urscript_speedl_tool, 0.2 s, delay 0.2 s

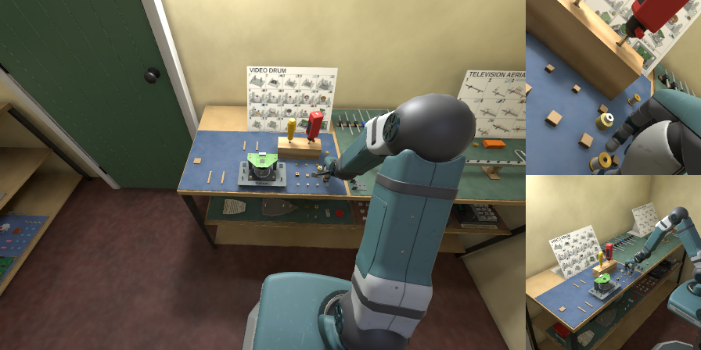R 261 705 526, 0 100 3, 17 -3 99, 13, tips 15 27 124, 15 66 125, 6 43 75. Base. Head 10 53. Camera 729, 0 80 60, 100 0 0

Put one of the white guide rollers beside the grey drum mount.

speedl(in_tool([0.000, 0.000, 0.000, 0.00, 0.00, 0.00]), a=5)
rq_move(253)
set_thumb([0.000, 0.016, 0.000])
set_index([0.001, -0.015, 0.001])
set_middle([0.000, 0.000, 0.000])
set_base([0.000, 0.000, 0.00])
set_head([0.00, 0.00])
